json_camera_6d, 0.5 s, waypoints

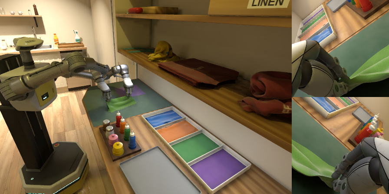R -310 21 1299, 1 91 42, 61 33 -72, 0, tips 18 45 133, 25 59 135, 7 58 134, -11 47 61. L -154 -16 1380, 0 91 42, -51 -36 78, 0, tips 18 -44 134, 26 -58 135, 7 -56 135, -11 -46 60. Base. Camera 699, 2 -89 -46
{"right": {"position": [-0.310, 0.021, 1.299], "rotation": [0.792, -0.268, 0.548, 0.610, 0.329, -0.721], "gripper": 0.000, "thumb": [0.018, 0.045, 0.133], "index": [0.025, 0.059, 0.135], "middle": [0.007, 0.058, 0.134], "ring": [-0.011, 0.047, 0.061]}, "left": {"position": [-0.154, -0.016, 1.380], "rotation": [-0.861, 0.218, -0.460, -0.509, -0.362, 0.781], "gripper": 0.000, "thumb": [0.018, -0.044, 0.134], "index": [0.026, -0.058, 0.135], "middle": [0.007, -0.056, 0.135], "ring": [-0.011, -0.046, 0.060]}, "base": [0.000, 0.000, 0.000]}

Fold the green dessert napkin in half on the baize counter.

{"right": {"position": [-0.300, 0.001, 1.266], "rotation": [0.792, -0.266, 0.549, 0.607, 0.247, -0.755], "gripper": 0.000, "thumb": [0.019, 0.058, 0.128], "index": [0.024, 0.051, 0.132], "middle": [0.006, 0.052, 0.132], "ring": [-0.011, 0.046, 0.061]}, "left": {"position": [-0.139, -0.036, 1.347], "rotation": [-0.861, 0.218, -0.460, -0.506, -0.272, 0.818], "gripper": 0.000, "thumb": [0.019, -0.060, 0.128], "index": [0.024, -0.049, 0.133], "middle": [0.006, -0.050, 0.131], "ring": [-0.011, -0.046, 0.060]}, "base": [0.000, 0.000, 0.000]}
